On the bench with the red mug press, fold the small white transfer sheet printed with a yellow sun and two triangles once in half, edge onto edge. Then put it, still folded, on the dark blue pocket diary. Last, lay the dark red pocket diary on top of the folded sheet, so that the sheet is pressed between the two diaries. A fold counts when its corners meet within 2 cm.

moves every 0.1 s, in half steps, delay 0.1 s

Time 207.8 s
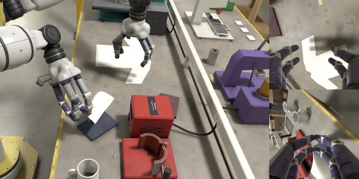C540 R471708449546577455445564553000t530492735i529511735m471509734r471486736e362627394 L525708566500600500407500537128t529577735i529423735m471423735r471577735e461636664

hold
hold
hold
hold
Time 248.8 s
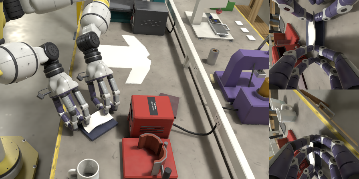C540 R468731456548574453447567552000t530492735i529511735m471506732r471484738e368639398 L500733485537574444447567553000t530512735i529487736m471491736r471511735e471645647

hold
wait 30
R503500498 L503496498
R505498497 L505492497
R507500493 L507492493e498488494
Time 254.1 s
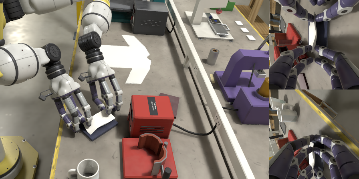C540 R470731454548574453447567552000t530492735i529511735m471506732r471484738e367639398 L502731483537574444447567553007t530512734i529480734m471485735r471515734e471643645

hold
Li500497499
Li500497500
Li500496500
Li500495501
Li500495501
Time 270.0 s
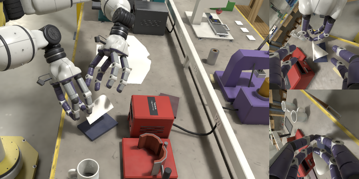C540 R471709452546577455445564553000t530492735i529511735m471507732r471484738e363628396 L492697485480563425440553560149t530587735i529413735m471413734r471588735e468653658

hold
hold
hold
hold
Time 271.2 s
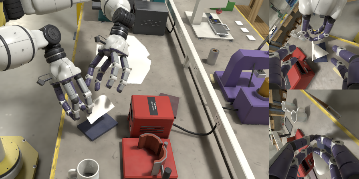C540 R471709452546577455445564553000t530492735i529511735m471507732r471484737e363628396 L492697485480563425440553560149t530587735i529413735m471413734r471588735e468653658

hold
hold
hold
hold
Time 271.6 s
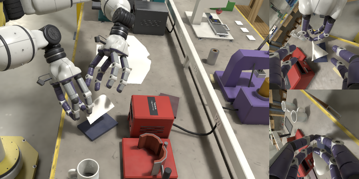C540 R471709452546577455445564553000t530492735i529511735m471507733r471484737e363628396 L492697485480563425440553560149t530587735i529413735m471413734r471588735e468653658

hold
hold
hold
hold
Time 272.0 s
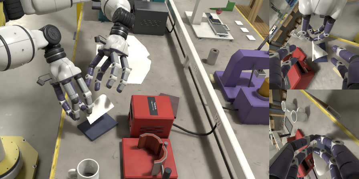C540 R471709452546577455445564553000t530492735i529511735m471507733r471484737e363628396 L492697485480563425440553560149t530587735i529413735m471413734r471588735e468653658

hold
hold
hold
hold
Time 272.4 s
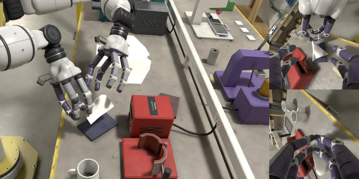C540 R471709452546577455445564553000t530492735i529511735m471507733r471484737e363628396 L492697485480563425440553560149t530587735i529413735m471413734r471588735e468653658

hold
hold
hold
hold
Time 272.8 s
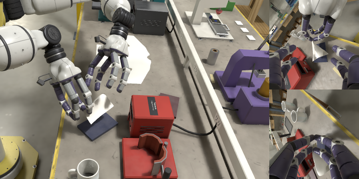C540 R471709452546577455445564553000t530492735i529511735m471507733r471484737e363628396 L492697485480563425440553560149t530587735i529413735m471413734r471588735e468653658

hold
hold
hold
hold
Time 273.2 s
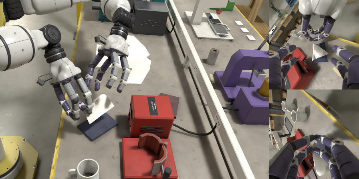C540 R471709452546577455445564553000t530492735i529511735m471507733r471484737e363628396 L492697485480563425440553560149t530587735i529413735m471413734r471588735e468653658

hold
hold
hold
hold
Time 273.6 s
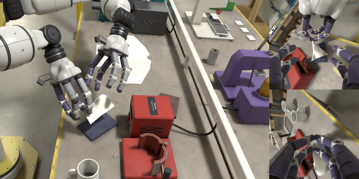C540 R471709452546577455445564553000t530492735i529511735m471507733r471484737e363628396 L492697485480563425440553560149t530587735i529413735m471413734r471588735e468653658

hold
hold
hold
hold
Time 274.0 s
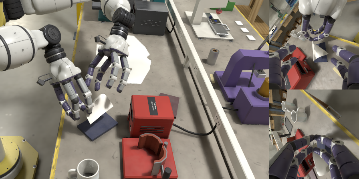C540 R471709452546577455445564553000t530492735i529511735m471507733r471484737e363628396 L492697485480563425440553560149t530587735i529413735m471413734r471588735e468653658

hold
hold
hold
hold
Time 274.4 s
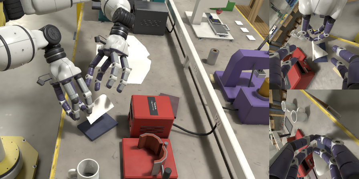C540 R471709452546577455445564553000t530492735i529511735m471507733r471484737e363628396 L492697485480563425440553560149t530587735i529413735m471413734r471588735e468653658

L499502498502496506500t500494500i500504500m500506500r500496500
L499504498504490512500
L498508497507484517500i500504500m500506501r500496500
L496508498508482519500i500504500m500504501r500495500
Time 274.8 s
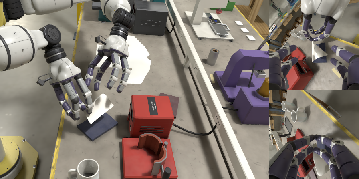C540 R471709452546577455445564553000t530492735i529511735m471507733r471484737e363628396 L492697484480563425436549559142t530583735i529415735m471417734r471585735e468653658

L496508498508480521500i500504500m500502500
L496510498509480523500t500499500r500496500
L496512498509480523500t500501500i500501500r500499500
L498510497508480521500t500497500i500506500m500506500r500494500
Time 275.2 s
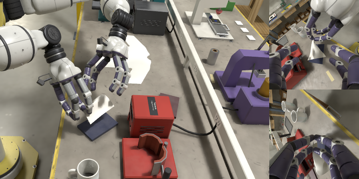C540 R471709452546577455445564553000t530492735i529511735m471507733r471484737e363628396 L491699484481565426419532549136t530581735i529419735m471420735r471580735e468651657

L497510495508482521500t500498500i500501500m500501500r500499500
L494514492507484520500t500496500i500505500m500505500r500495500
L492524479t500500499i500498500m500497500r500502500
L491532467501498502500t500501500e512496475
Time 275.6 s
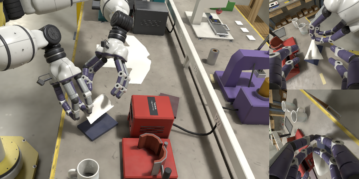C540 R471709452546577455445564553000t530492735i529511735m471507733r471484737e363628396 L490702483480565427410518540131t530579735i529422735m471423735r471577735e468651656

L491530467t500501500
L493520476
L495512489
hold
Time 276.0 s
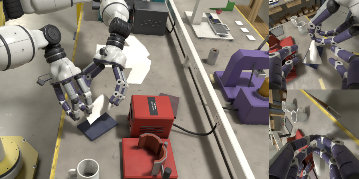C540 R471709452545577455445564553000t530492735i529511735m471507733r471484737e363628396 L489708476480566428410516540133t530580735i529421735m471421735r471579735e471650651

L500500500
hold
hold
hold
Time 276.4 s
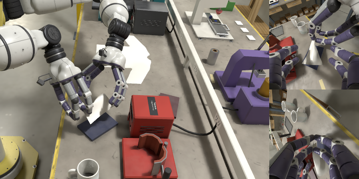C540 R471709452546577455445564553000t530492735i529511735m471507733r471484737e363628396 L488708476480566427410517539133t530579735i529421735m471421735r471579735e471651650

Lt500486500i500511500m500512500r500488500
hold
Li500511500m500512500r500488500
Lt500490500i500512500m500512500r500488500
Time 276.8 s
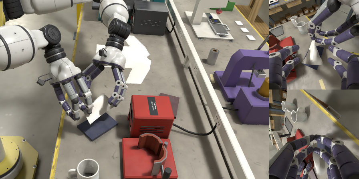C540 R471709452546577455445564553000t530492735i529511735m471507733r471484737e363628396 L489708476480566427410517539111t530567735i529430735m471431735r471569735e471651650

Lt500490500i500512500m500512500r500488500
Lt500489500i500512500m500512500r500488500
Lt500488500i500512500m500512500r500488500
Lt500488500i500512500m500512500r500488500
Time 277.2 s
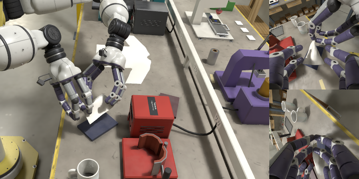C540 R471709452546577455445564553000t530492735i529511735m471507733r471484737e363628396 L489708476480566427410517539085t530555735i529444735m471445735r471555735e471651650

Lt500488500i500513500m500512500r500488500
Lt500488500i500513500m500512500r500488500
Lt500488500i500513500m500512500r500488500
Lt500488500i500513500m500512500r500488500
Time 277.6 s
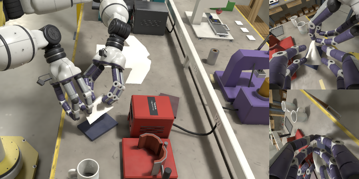C540 R471709452546577455445564553000t530492735i529511735m471507733r471484737e363628396 L489708476480566427410517539057t530540735i529458735m471458735r471542735e471651650

Lt500488500i500513500m500513500r500487500
Lt500499500i500502500m500502500r500498500
Lt500496499i500506498m500506498r500494498
Lt500496500i500505500m500506500r500495500
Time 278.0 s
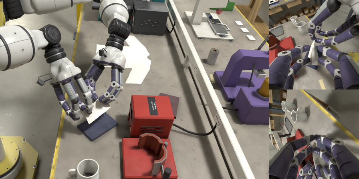C540 R471709452546577455445564553000t530492735i529511735m471507733r471484737e363628396 L489708476480566427410517539032t530528735i529471735m471470735r471529735e471651650

Lt500496499i500506499m500505499r500495499
Lt500494498i500509497m500508497r500492497
Lt500499500i500501500m500501500r500499500
Lt500497499i500504499m500505499r500495499
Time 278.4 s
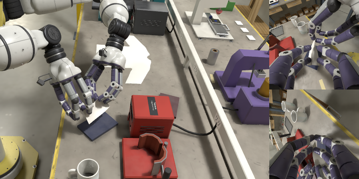C540 R471709452546577455445564553000t530492735i529511735m471507733r471484737e363628396 L489708476480566427410517539017t530522733i529479733m471478733r471521732e471651650

Lt500502501i500497502m500498502r500502502
Lt500499500i500502500m500502500r500498500
L500500500499502498500t500503501i500498501m500497501r500503501
L500502497498504494500t500501501i500498501m500499501r500502501
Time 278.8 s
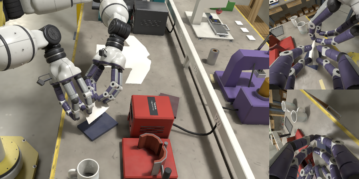C540 R471709452546577455445564553000t530492735i529511735m471507733r471484737e363628396 L489708476480566427410517539018t530522734i529479734m471478734r471521734e471651650

L503504493495510486500
L505506489492514481500
L506508488491518480500
L507508485490520475500
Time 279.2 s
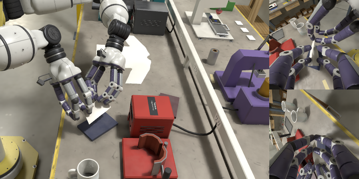C540 R471709452546577455445564553000t530492735i529511735m471507733r471484737e363628396 L489709475481565426414526545021t530523735i529477735m471477735r471523735e471652650

L506508484490522472500
L504506485488522472500
L504506488489520474500e503514498
L505508489490518475500
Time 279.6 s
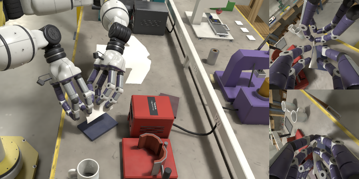C540 R471709452546577455445564553000t530492735i529511735m471507733r471484737e363627396 L490710471481563425430545555021t530523735i529477735m471477735r471523735e472656648

L503504490493514483500
L500506497497506492500
hold
hold
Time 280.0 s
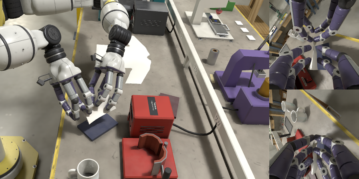C540 R471709452546577455445564553000t530492735i529511735m471507733r471484737e363627396 L491711470482562424442556559021t530523735i529477735m471477735r471523735e473658648

hold
hold
hold
hold
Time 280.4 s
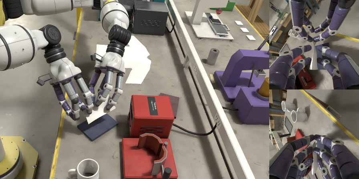C540 R471709452546577455445564553000t530492735i529511735m471507733r471484737e363627396 L491711470482562424442556559021t530523735i529477735m471477735r471523735e473658648

hold
hold
hold
hold
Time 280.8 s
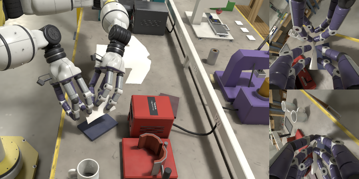C540 R471709452546577455445564553000t530492735i529511735m471507733r471484737e363627396 L491711470482562424441556559021t530523735i529477735m471477735r471523735e473658648

hold
hold
hold
hold
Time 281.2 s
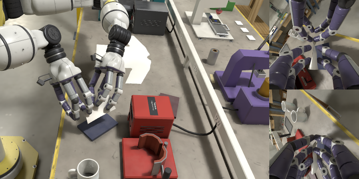C540 R471709452546577455445564553000t530492735i529511735m471507733r471484737e363627396 L491711470482562424441556559021t530523735i529477735m471477735r471523735e473658648

hold
hold
hold
hold
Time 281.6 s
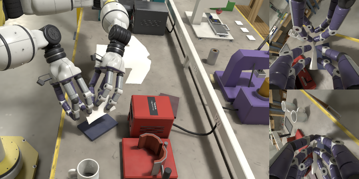C540 R471709452546577455445564553000t530492735i529511735m471507733r471484737e363627396 L491711470482562424441556559021t530523735i529477735m471477735r471523735e473658648

hold
hold
hold
hold
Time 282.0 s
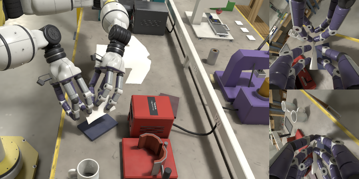C540 R471709452546577455445564553000t530492735i529511735m471507733r471484737e363627396 L491711470482562424441556559021t530523735i529477735m471477735r471523735e473658648

hold
hold
hold
hold
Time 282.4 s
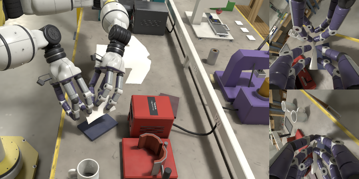C540 R471709452546577455445564553000t530492735i529511735m471507733r471484737e363627396 L491711470482562424441556559021t530523735i529477735m471477735r471523735e473658648

hold
hold
hold
hold
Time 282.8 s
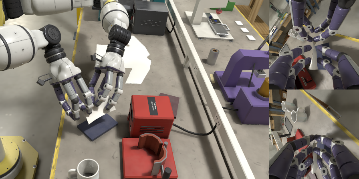C540 R471709452546577455445564553000t530492735i529511735m471507733r471484737e363627396 L491711470482562424441556559021t530523735i529477735m471477735r471523735e473658648

hold
hold
hold
hold
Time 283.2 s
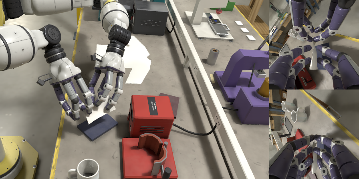C540 R471709452546577455445564553000t530492735i529511735m471507733r471484737e363627396 L491711470482562424441556559021t530523735i529477735m471477735r471523735e473658648

hold
hold
hold
hold
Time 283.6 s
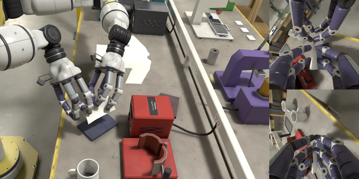C540 R471709452546577455445564553000t530492735i529511735m471507733r471484737e363627396 L491711470482562424441556559021t530523735i529477735m471477735r471523735e473658648

hold
hold
L500500497499500498500
L499502496499498496500
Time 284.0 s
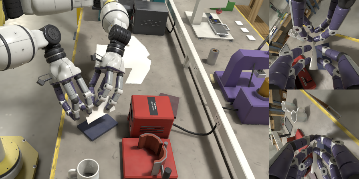C540 R471709452546577455445564553000t530492735i529511735m471507733r471484737e363627396 L491711470482562424441556559021t530523735i529477735m471477735r471523735e473658648

L500504493498496494500
L499504491497496492500
L500504490498496490500
L499504491498496490500
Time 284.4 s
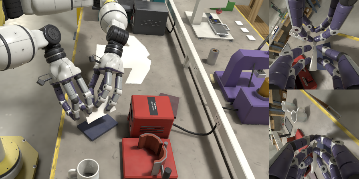C540 R471709452546577455445564553000t530492735i529511735m471507733r471484737e363627396 L491712468486562422443559557021t530523735i529477735m471477735r471523735e473658648

L497502492
L499500496499498496500
hold
hold
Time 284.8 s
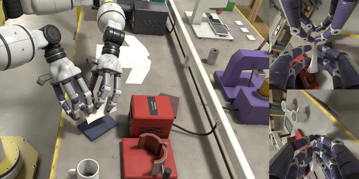C540 R471709452546577455445564553000t530492735i529511735m471507733r471484737e363627396 L491712467491561422445563555021t530523735i529477735m471477735r471523735e473657648

hold
hold
hold
Lt500495500i500503500
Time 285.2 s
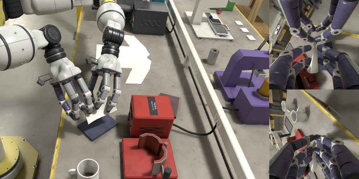C540 R471709452546577455445564553000t530492735i529511735m471507733r471484737e363627396 L491712467491562422445563555021t530523735i529477735m471477735r471523735e473656648

Lt500496501
Lt500495500i500503500
Lt500494499i500504500
Lt500493499i500504500
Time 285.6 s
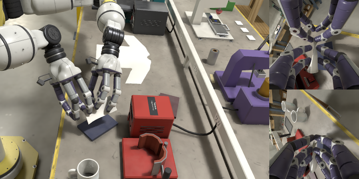C540 R471709452546577455445564553000t530492735i529511735m471507733r471484737e363627396 L491712467491562422445563555014t530519735i529480735m471477735r471523735e473656648

Lt500493499i500505499
Lt500496499i500505499
Li500505499
Li500505499
